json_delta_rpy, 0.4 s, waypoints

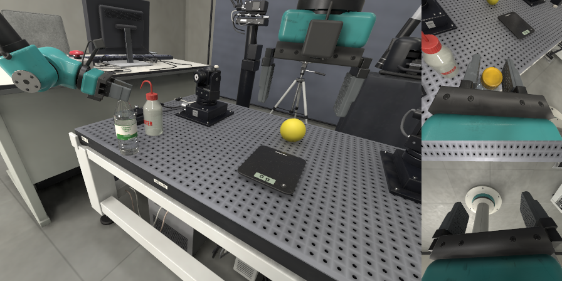R 618 -238 844, 0 0 -100, 0 -100 0, 94. L 750 226 747, 57 -75 -34, -79 -61 1, 40. Camera 307 -220 914, 83 31 -47, 39 -92 8

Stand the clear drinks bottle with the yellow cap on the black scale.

{"left": {"position": {"x": 2.9, "y": -2.6, "z": -2.4}, "rotation": {"roll": 0.1, "pitch": -0.1, "yaw": 0.2}, "grip": 0.40}}
